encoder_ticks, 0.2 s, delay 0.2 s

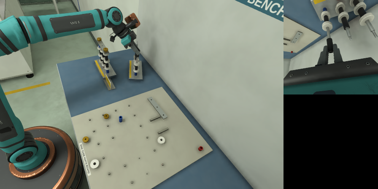R joints 0 5 88 -29 59 50, 818 -90 200, 47 -41 -78, 66 75 0, 16. Base. Camera 304 -654 701, 48 45 -75, 76 -64 10
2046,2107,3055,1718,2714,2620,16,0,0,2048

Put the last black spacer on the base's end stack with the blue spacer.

2046,2107,3101,1703,2674,2648,0,0,0,2048
